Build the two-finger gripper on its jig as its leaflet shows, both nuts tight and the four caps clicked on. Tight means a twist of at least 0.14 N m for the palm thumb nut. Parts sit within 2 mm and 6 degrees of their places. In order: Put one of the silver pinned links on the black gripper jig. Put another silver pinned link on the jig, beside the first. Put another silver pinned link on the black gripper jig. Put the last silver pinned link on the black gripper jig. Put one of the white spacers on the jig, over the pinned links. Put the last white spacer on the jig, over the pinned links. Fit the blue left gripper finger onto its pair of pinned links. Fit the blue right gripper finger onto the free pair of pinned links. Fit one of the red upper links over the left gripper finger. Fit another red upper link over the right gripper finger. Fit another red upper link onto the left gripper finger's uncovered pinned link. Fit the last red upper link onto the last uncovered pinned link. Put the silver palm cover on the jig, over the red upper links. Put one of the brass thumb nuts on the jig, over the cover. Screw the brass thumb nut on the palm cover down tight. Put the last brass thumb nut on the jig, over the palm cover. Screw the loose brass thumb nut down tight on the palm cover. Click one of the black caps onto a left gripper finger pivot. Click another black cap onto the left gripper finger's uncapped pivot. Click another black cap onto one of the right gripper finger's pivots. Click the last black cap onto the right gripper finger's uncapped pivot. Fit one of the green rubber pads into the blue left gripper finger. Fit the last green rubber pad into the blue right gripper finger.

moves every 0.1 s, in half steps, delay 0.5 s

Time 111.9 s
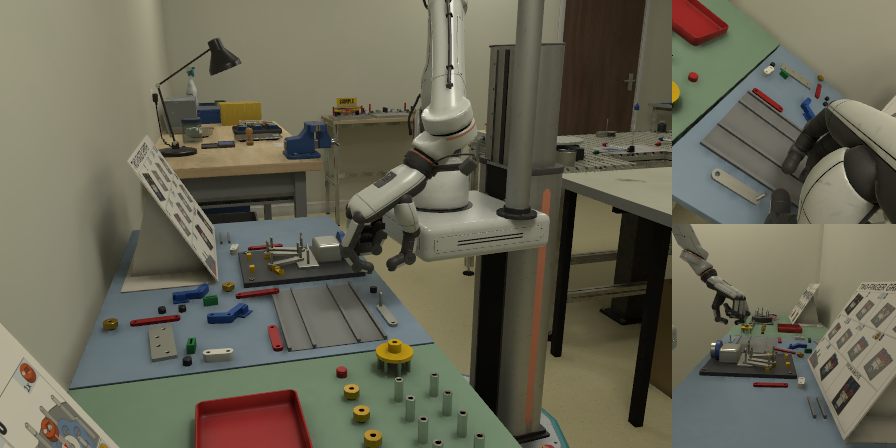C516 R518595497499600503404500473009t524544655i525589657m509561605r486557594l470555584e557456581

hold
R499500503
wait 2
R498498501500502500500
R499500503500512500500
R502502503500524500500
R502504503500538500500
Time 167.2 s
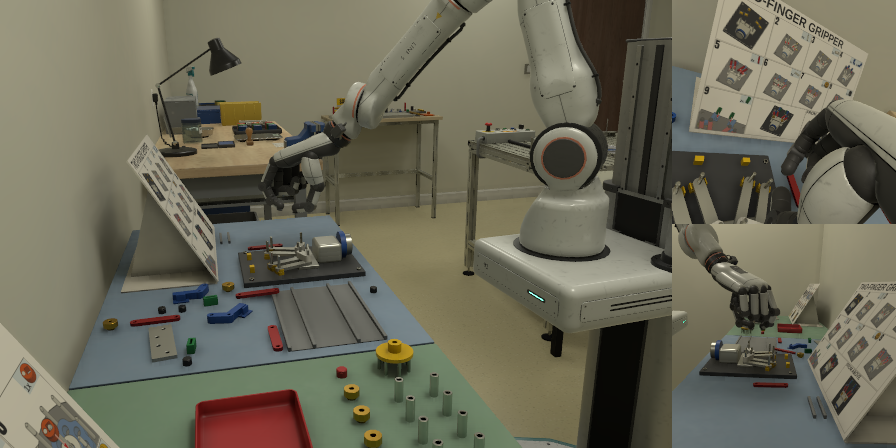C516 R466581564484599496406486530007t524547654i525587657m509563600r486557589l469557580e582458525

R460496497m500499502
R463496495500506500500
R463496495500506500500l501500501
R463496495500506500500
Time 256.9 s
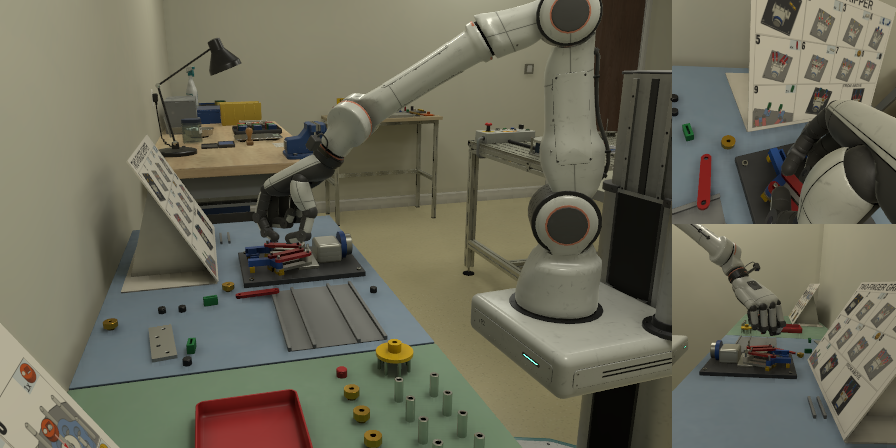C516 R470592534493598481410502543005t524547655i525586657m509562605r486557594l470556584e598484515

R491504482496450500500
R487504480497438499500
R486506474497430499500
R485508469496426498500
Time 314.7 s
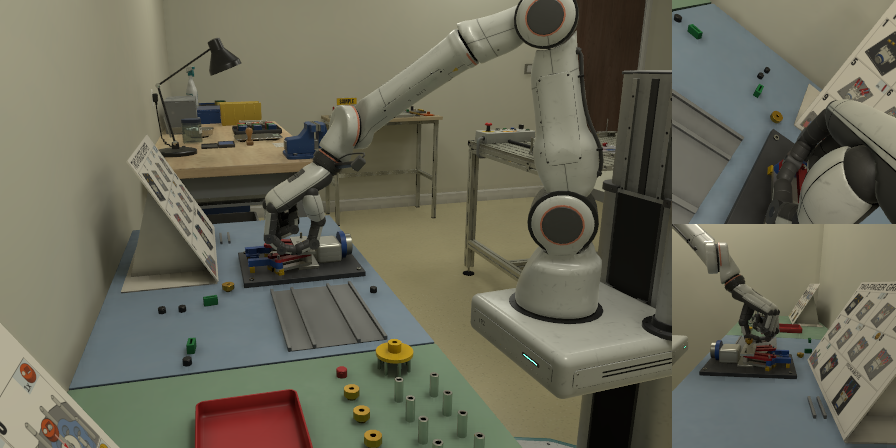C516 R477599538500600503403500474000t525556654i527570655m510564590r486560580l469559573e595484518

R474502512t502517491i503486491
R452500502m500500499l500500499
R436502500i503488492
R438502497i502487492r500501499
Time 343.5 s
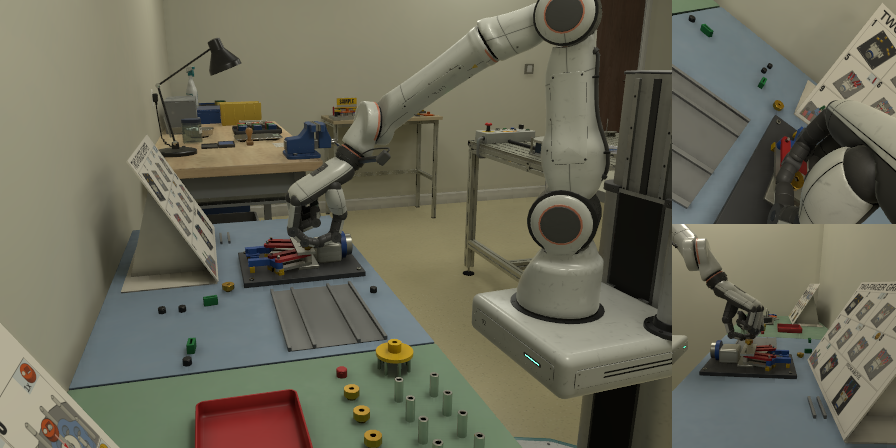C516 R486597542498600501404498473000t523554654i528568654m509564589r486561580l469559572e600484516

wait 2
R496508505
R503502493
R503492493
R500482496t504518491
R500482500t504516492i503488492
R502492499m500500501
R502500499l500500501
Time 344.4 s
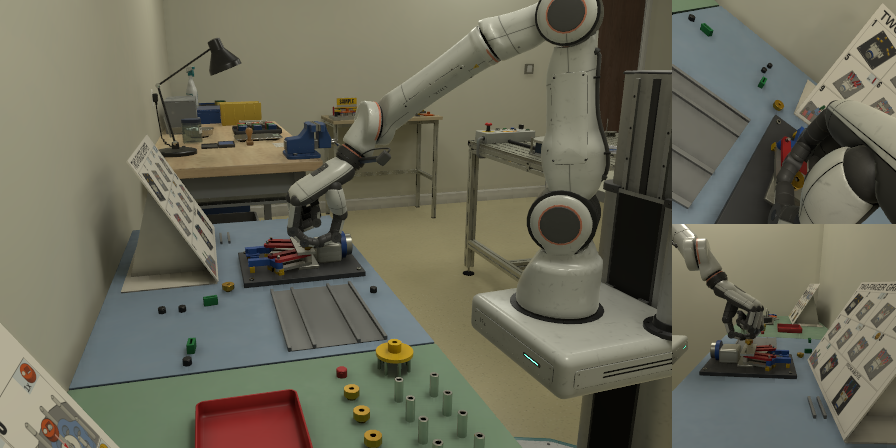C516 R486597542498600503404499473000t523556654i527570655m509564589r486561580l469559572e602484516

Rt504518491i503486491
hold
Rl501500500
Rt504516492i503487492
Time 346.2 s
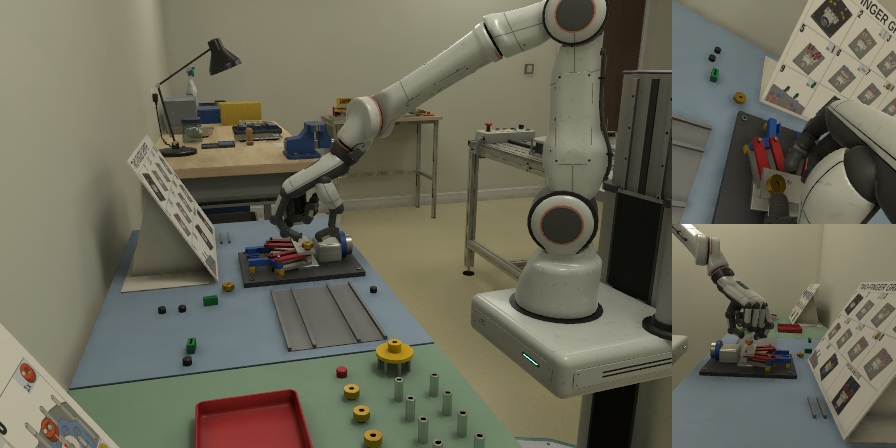C516 R482594546500600502400500508017t524539656i524594657m509562600r486558589l469556583e603484514

R502520499
R502514499r500500501
R500508500
R500506500
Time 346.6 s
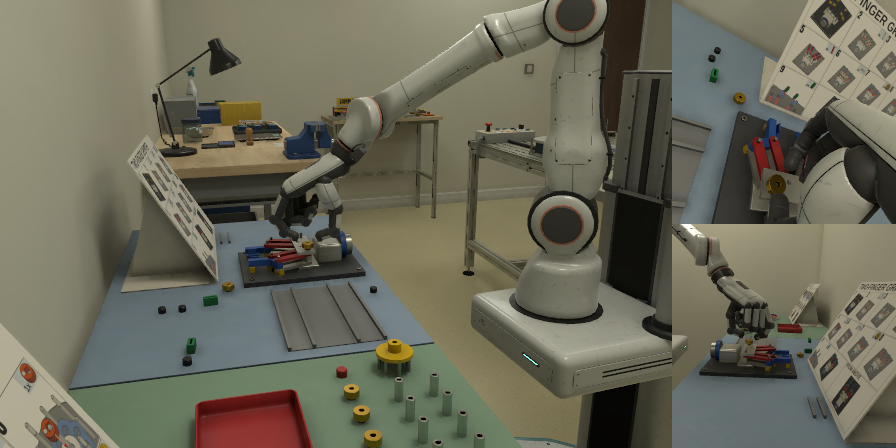C516 R482594546500600502400500508017t524539655i524595657m509562605r486558592l470556585e603484514

hold
hold
Ri500499500
Rt500505500i501494500
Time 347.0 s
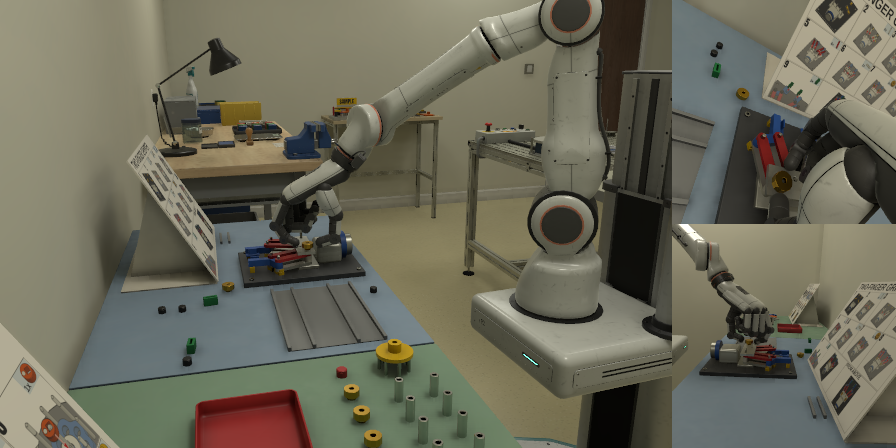C516 R482598546500600502400500508018t524539655i524595657m509562605r486557594l470556585e602484515

hold
Ri501494500
Ri500494500
Rt500501500i500494500
Rt500498499i500499499
Rt501505497i502493496m500500497r500500498l500500498
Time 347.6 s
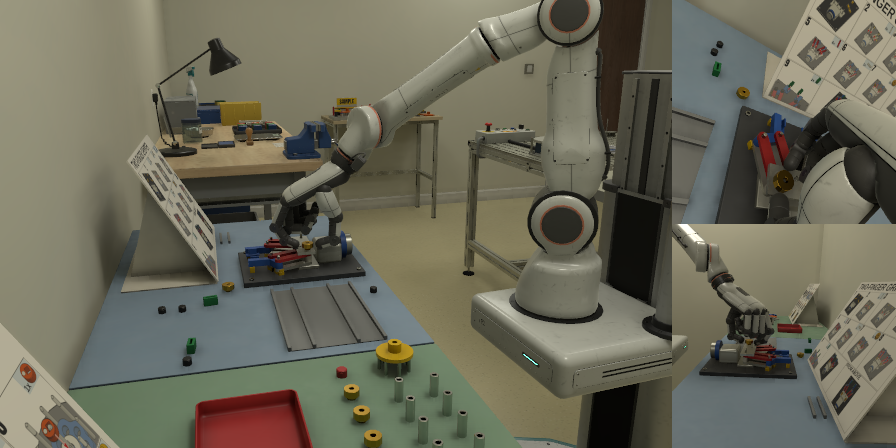C516 R482598546500600502400500508014t524541655i525592657m509562605r486557594l470556585e601484515

Rt502512494i503487492m500499495r500500496l500500496
Rt502516493i503483491r500500496l501500496
Rm500500495r500500496l501501496
Rt502516494i503483492m500500495r500500496l501501496
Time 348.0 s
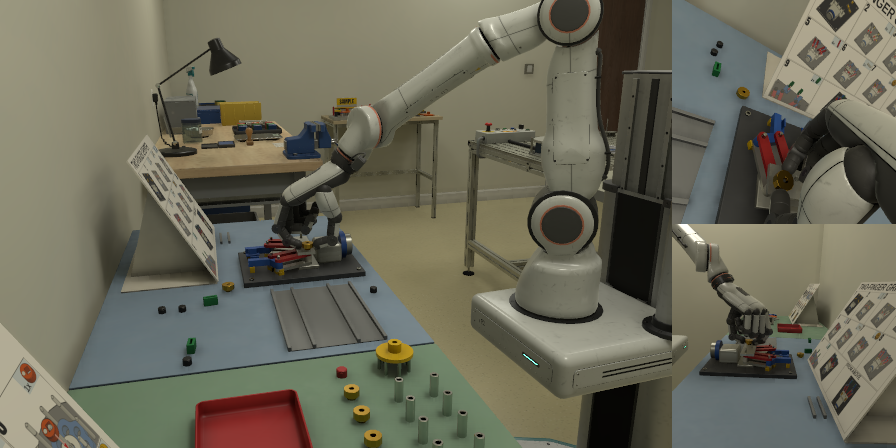C516 R482598546500600502400500508009t524544655i525587658m509562605r486557594l470556585e601484515

Rr500500496
Rm500500496r500501496l500501497
Rm500500496r500501496l500501497
hold
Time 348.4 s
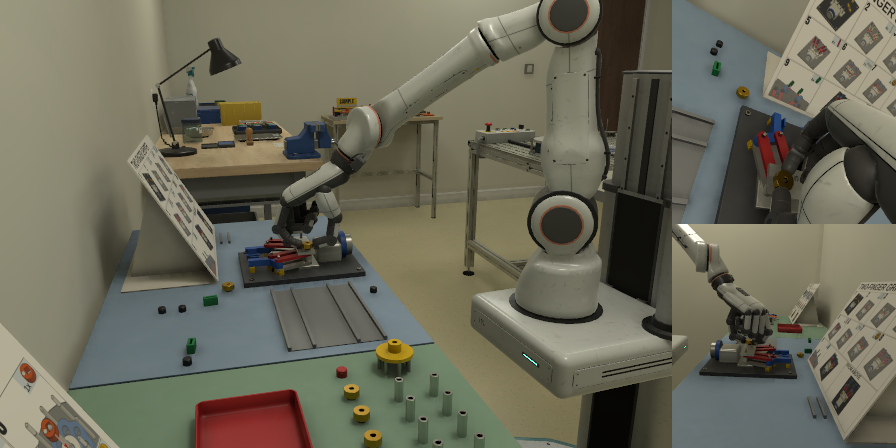C516 R482599546500600502400500508006t525546653i525585656m509561601r486557590l470556581e601484515

R503500498500508500500m500501496r499501496l500501497
R503500498500520500500
R503500498502526499500
R503500498502528499500m500502498r500502498l500501499
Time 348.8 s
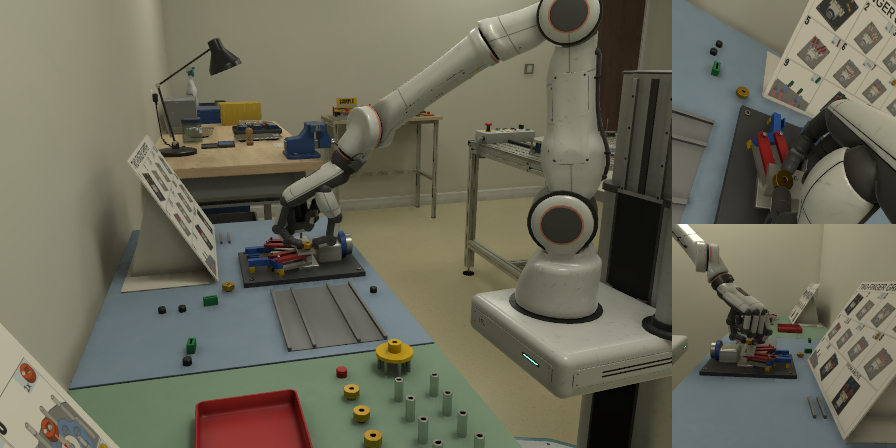C516 R482599546500600502400500508006t524546654i526585656m509561595r486558585l470557577e601484515

R502500499500528500500
R502500499500530500500
R502500499502532499500
R502500499503532501500
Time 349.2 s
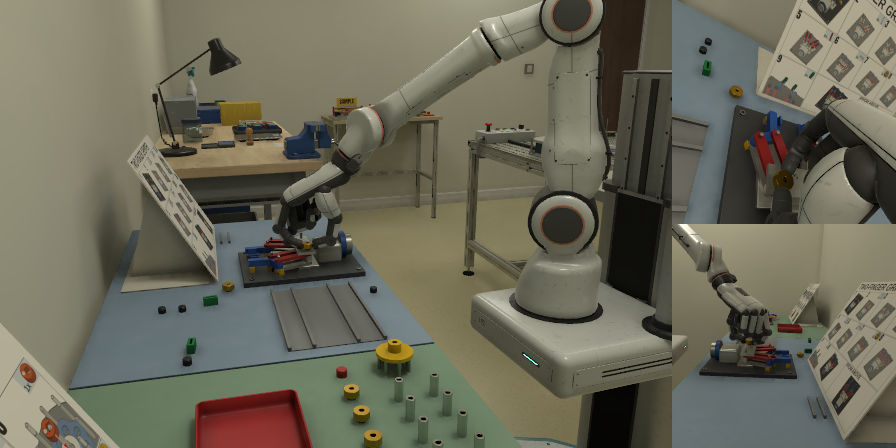C516 R482599546501600502402500521006t523546654i526585656m509562590r486559581l469559573e602484515

R503500501503534501500
R504498500502534499500
R503498501502534499500
R503500501502536499500t508515493r499501499
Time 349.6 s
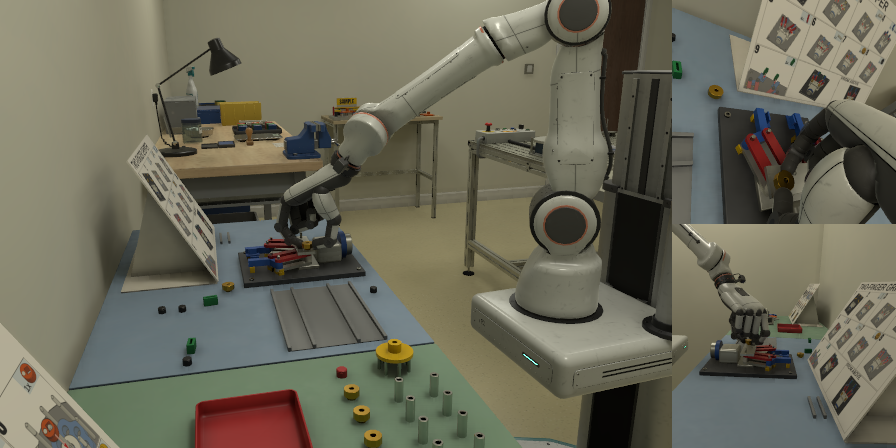C516 R483599546501600501408500539007t522546653i526585656m509564589r486560580l469559572e603484514

R501498497500536500500
R500498496500534500500
R500498496502534499500
R498498494502534499500
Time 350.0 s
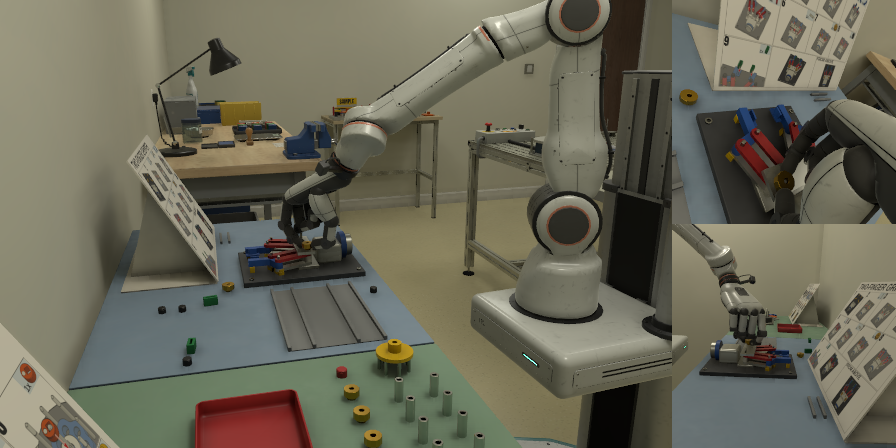C516 R483599546501600501421500561007t520546654i526585656m509564589r486560580l469559572e603484514

R496498493502534499500
R493498493501534497500
R492496491501534497500
R493496493502526499500t506514495
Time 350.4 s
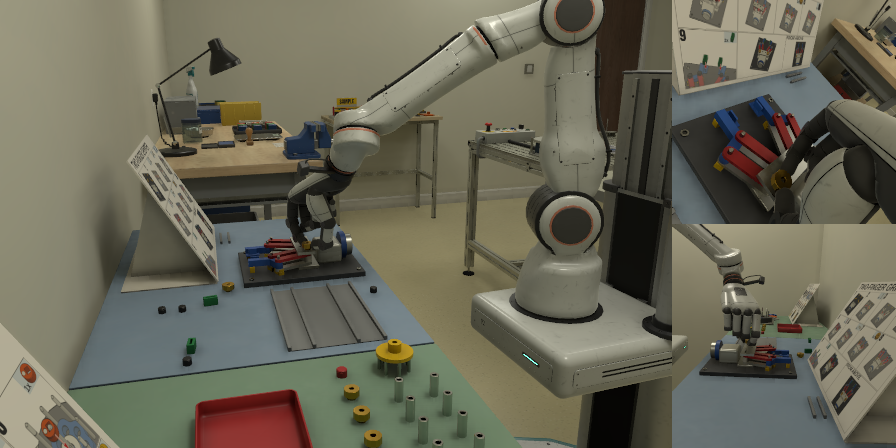C516 R485599547501600501442500582005t520547653i526584656m509564589r485561579l469560572e598484514

hold
hold
hold
Rt504507498i501492497
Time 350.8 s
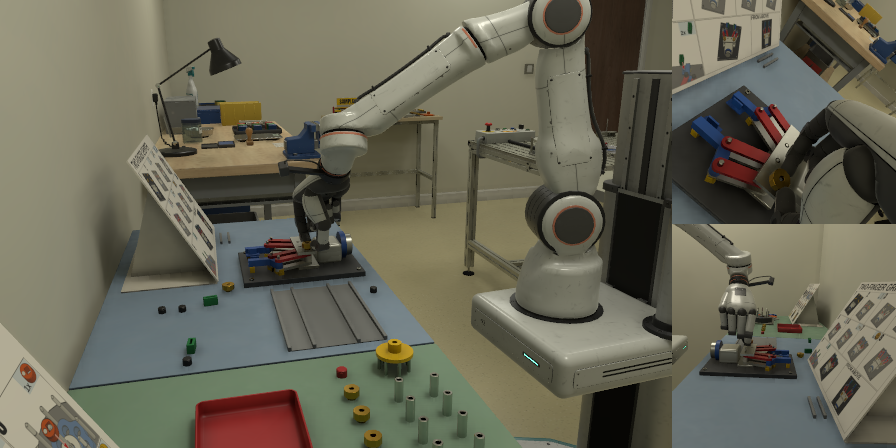C516 R486599547501600501465500594004t520548653i526583655m509564589r485561579l469560572e592485514

Rt501500500i500499500
Rt500499500i500501500
Rt501498499i500501499
Rt501498500i500501499
Rt501497500i500501499
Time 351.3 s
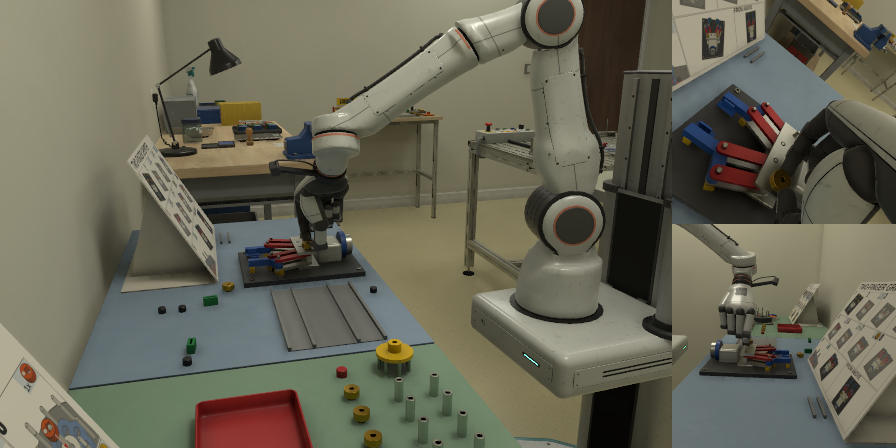C516 R486599547501600501470499595004t518548653i526583655m509564589r485561579l469560572e591485514

Rt503492503i499507500m500498506r500498505l501497503
Rt505492501i498509500m500497510l500498504
Rt505496500m500498512r500498510l501497508
Rt503500499i499502500m500500509r500499507l501500505
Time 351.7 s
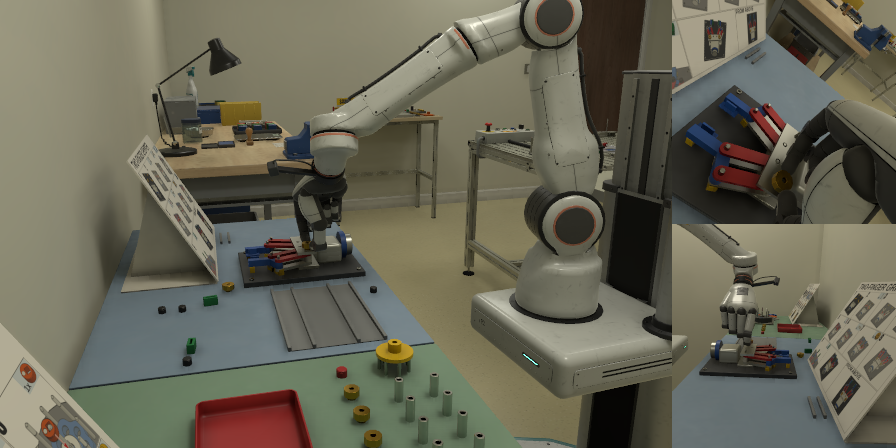C516 R485598546501600501470499595008t517546653i526586656m509564589r485561579l469560572e590485514

Rt502501500m500501506r500500505l501500503
Rm500500504r500500503l501500502
Rm500500502r500500503l500500502
Rl500500502
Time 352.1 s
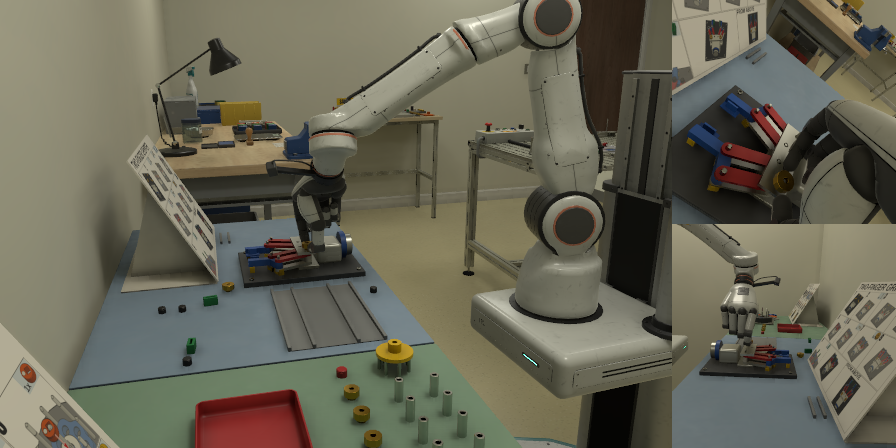C516 R485598546502600501470499595019t522538654i524595656m509561598r485558585l469557577e590485514

Rr500499502l500500502
R500500500m500500501r500499502
hold
R500498500500492500500l501499501
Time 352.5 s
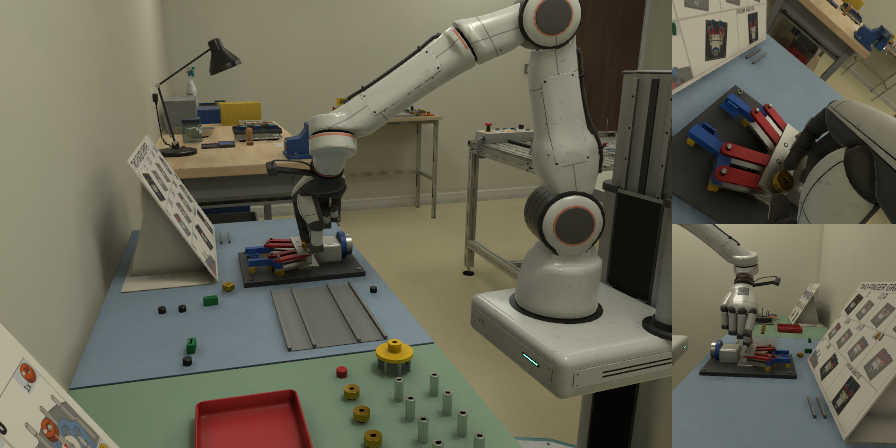C516 R485598546502600501470499595018t524539654i524595656m509561605r486558591l469556581e590485514

R500498500500476500500
R501500502500466500500l501499501
R501500502500462500500
R501496502498462501500
R501496502498462501500
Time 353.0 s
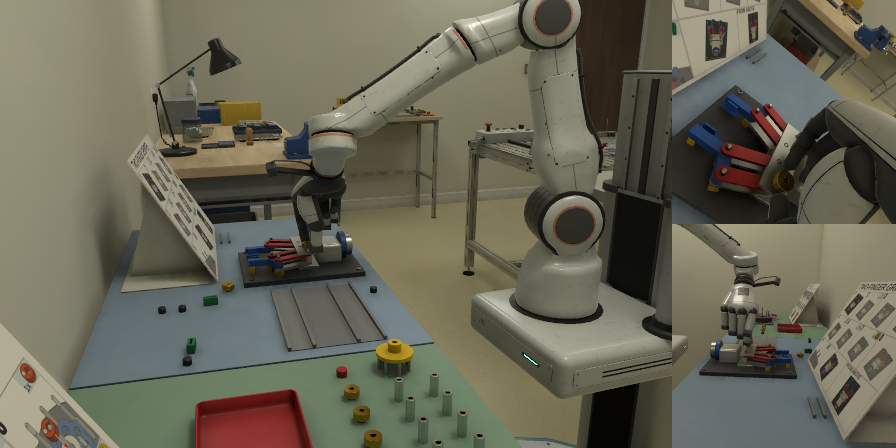C516 R485599546502600501470499595018t524539654i524595656m509561605r486557594l469556583e590485514

R501498502499462503500
R501498502499462503500
R501500502500462500500
R500500500500462500500
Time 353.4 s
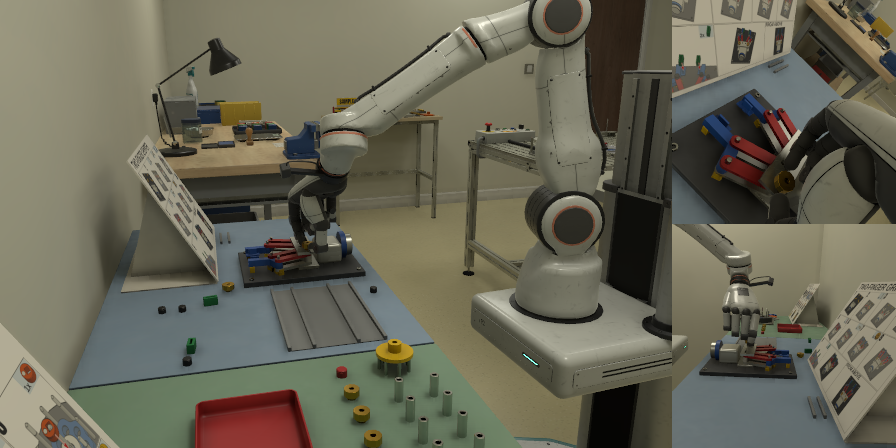C516 R484599546502600502449500586018t524539654i524595656m509561606r486557594l470555584e595484514

R502498499498464501500
R501498502498466501500
R501498502498468501500
R500498500498470501500
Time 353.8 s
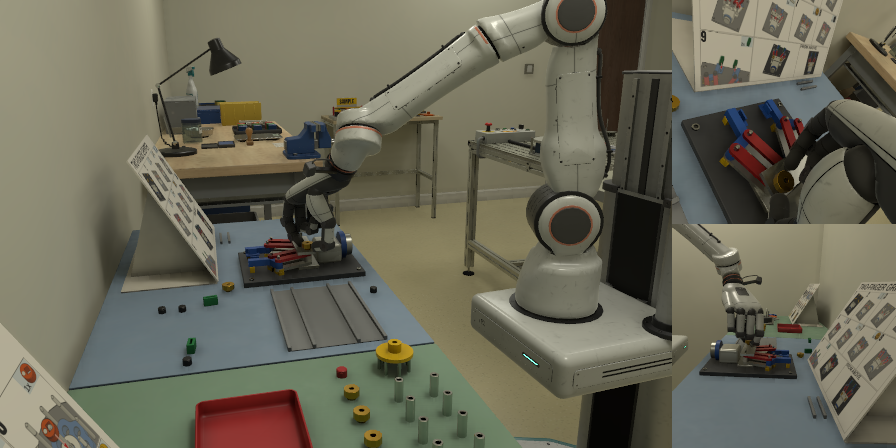C516 R483598546502600502423500564018t524539654i524595656m509561606r486557594l470555584e602484514

R500498500498472501500
R500500500498472501500
R500500500498472501500
R500500500498472501500
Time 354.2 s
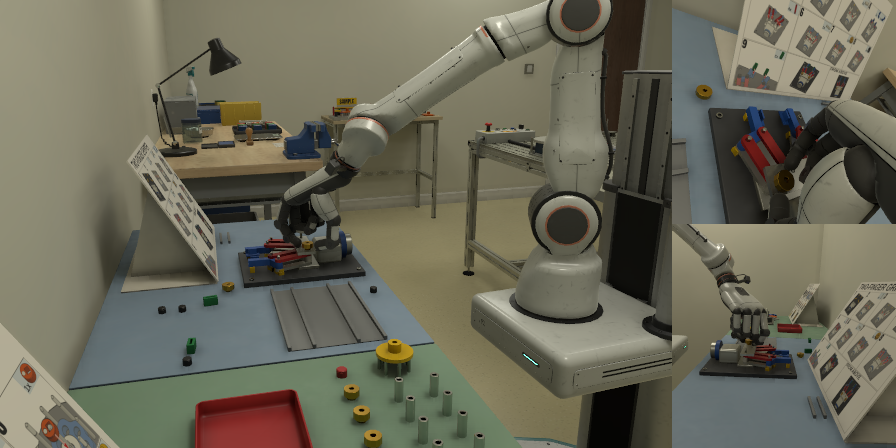C516 R483599546502600502410500544018t524539654i524595656m509561606r486557594l470555584e603484514

R499498498498482501500
R499498498498492501500
hold
hold
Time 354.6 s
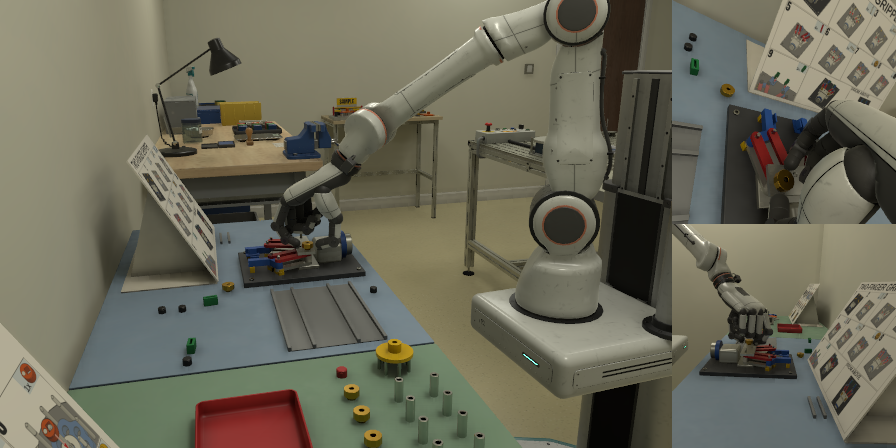C516 R482599546501600503402500520018t524539654i524595656m509561606r486557594l470555584e602484515

Rt500501500
R499500498t500505500i500496500
hold
Ri500496500
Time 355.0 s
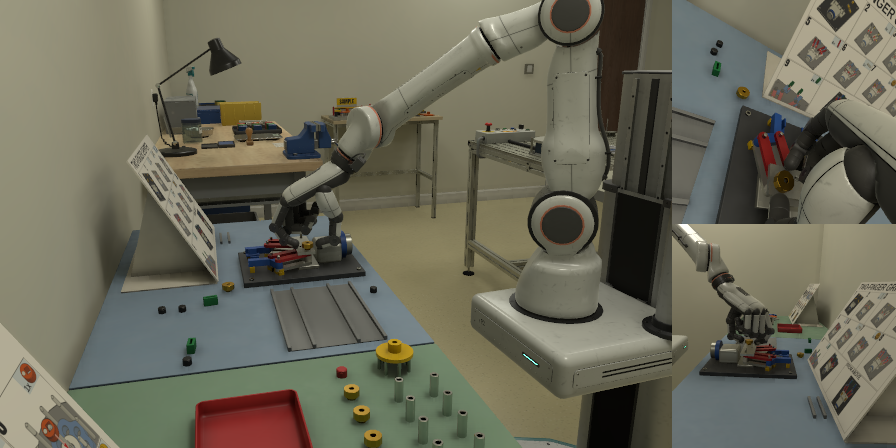C516 R482598546500600503400500508018t524539654i524595656m509561606r486557594l470555584e601484515

Ri500495500
Rt500497500
Ri500495500
Ri500495500
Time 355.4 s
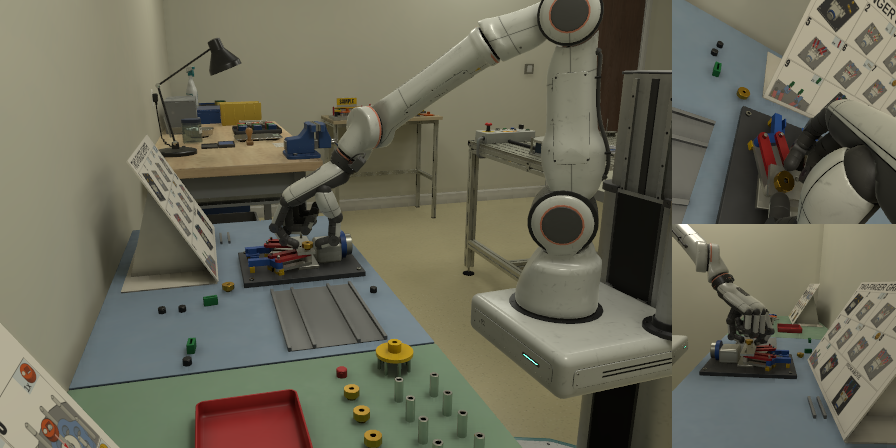C516 R482599546500600502400500508013t524542654i524592656m509561606r486557594l470555584e601484515

Ri500499500
Rt501508498i501494497m500500498r500500498l500501498
R503500501500506500500t502515495i502489494m500499495r500500496l501500496
R503500501500516500500t502519493i503484491r500500496l501501496
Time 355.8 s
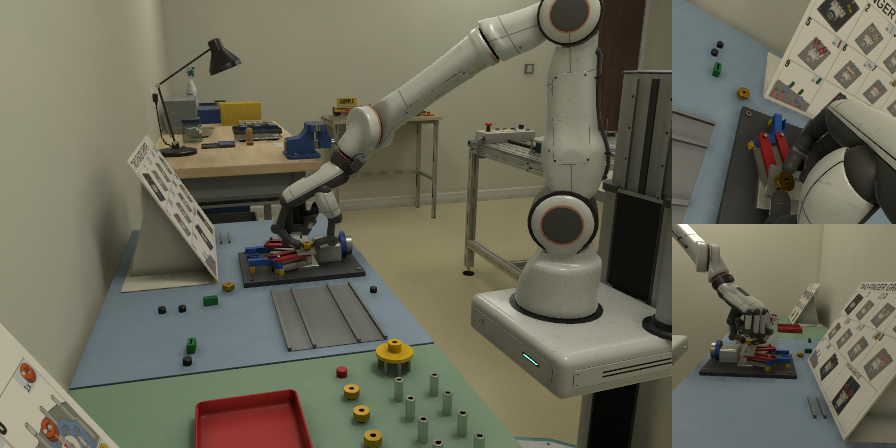C516 R482599546500600502400500508011t524542654i525588656m509561606r486557594l470555584e601484515

R503498501500524500500i503485492m500500495r500500496l501501496
R502498499500528500500t502516494i503484492m500500495r500500496l501501496
R502498499502530499500r500501496
R503498501502530499500m500500496r500501496l500501497
R503498501503528501500m500500496r500501496l500501497
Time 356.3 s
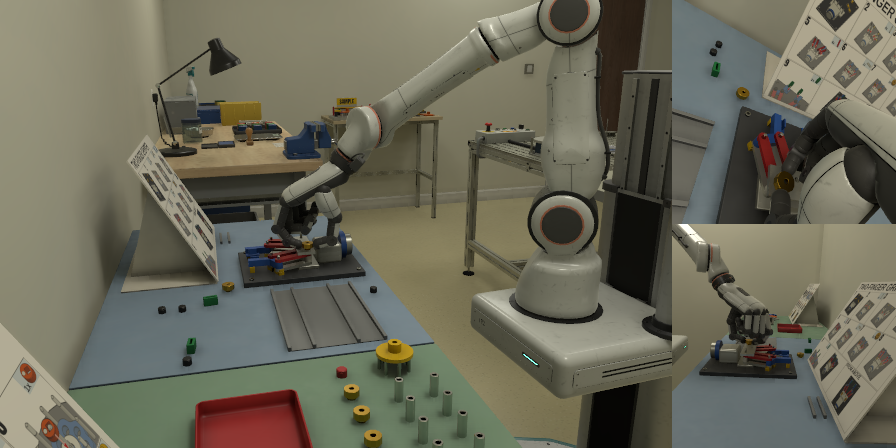C516 R482599546500600502401500512007t524545653i525585656m509561602r486557591l470556582e602484515

R502498499503530501500
R503498501500534500500m500501496r500501496l500501497
R503500501500536500500
R503498501502538499500
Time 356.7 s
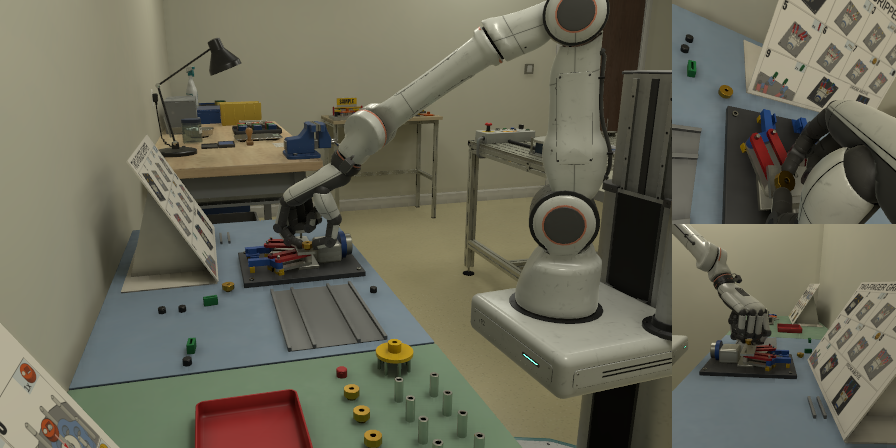C516 R482599546501600501406500533005t522546654i525585655m509561597r486557587l470557577e603484514

R503498501502540499500t507515493i503485493m500502498r499502498l500501499
R502498499502538499500
R500498496502538499500
R500498496502528499500t507515493r500502499
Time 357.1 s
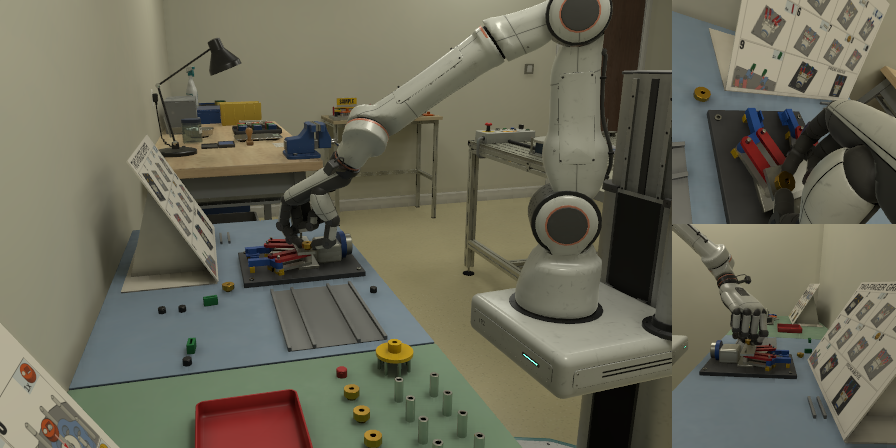C516 R483599546501600501414500551005t521546654i525585655m509561593r486558583l470558574e603484514

R498498497502512499500
hold
R497498495
Rt509514494i502487494
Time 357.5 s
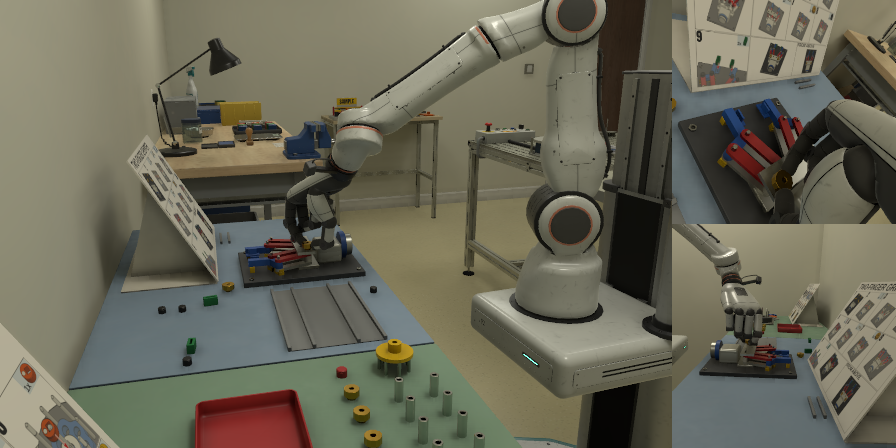C516 R484599547501600501432500574006t520547653i526584655m509563590r486560580l469559573e600484514

Rt505507497i501493497
Rt500499500i500499500
Ri500501500
Rt501499500i500501500
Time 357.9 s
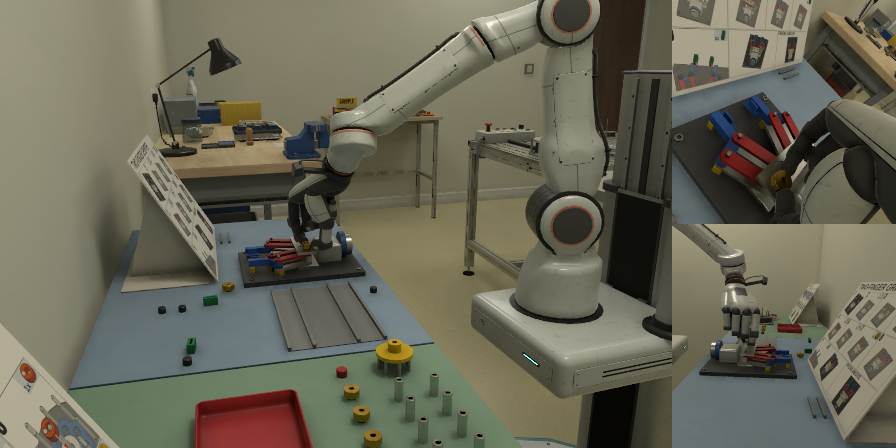C516 R484599547501600502442499581006t519547653i526584655m509564589r486561579l469560572e598484514

Rt501499500i500502500
Rt501497500i500502499
Rt503494500i499507499m500499506r500500504l500500503
Rt504494501i498508500m500499508r500499506l501497507
Rt504497501i498506501m500500508r500497510l500498505
Ri499502501m500500508r500498506l501497507
